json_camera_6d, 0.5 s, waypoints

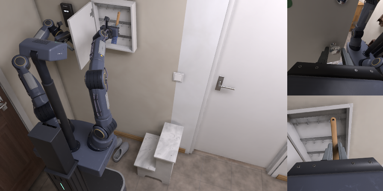R -180 -454 1416, 30 -55 78, 95 21 -22, 17. L -461 -320 1439, 75 66 -5, -55 58 -60, 36. Camera 2156, 0 -72 -69
{"right": {"position": [-0.180, -0.454, 1.416], "rotation": [0.044, -0.810, -0.584, 0.952, 0.211, -0.222], "gripper": 0.017}, "left": {"position": [-0.461, -0.320, 1.439], "rotation": [0.366, -0.476, -0.800, -0.548, 0.585, -0.599], "gripper": 0.036}}

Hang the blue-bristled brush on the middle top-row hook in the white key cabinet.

{"right": {"position": [-0.230, -0.499, 1.464], "rotation": [0.047, -0.816, -0.577, 0.952, 0.212, -0.221], "gripper": 0.000}, "left": {"position": [-0.462, -0.317, 1.439], "rotation": [0.378, -0.478, -0.793, -0.547, 0.576, -0.607], "gripper": 0.000}}
